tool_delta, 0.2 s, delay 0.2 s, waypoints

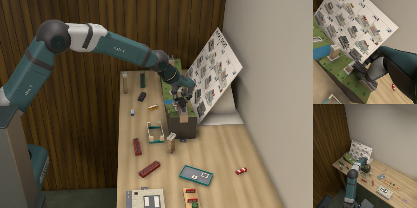R 105 733 1178, -3 99 12, 96 -1 30, 11, tips 15 28 124, 15 63 125, 7 45 63. Base. Camera 867, 0 54 84, 100 -1 0

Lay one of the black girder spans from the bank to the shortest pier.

R499500505500500500489t501510498i501489497m500500500 B500500500
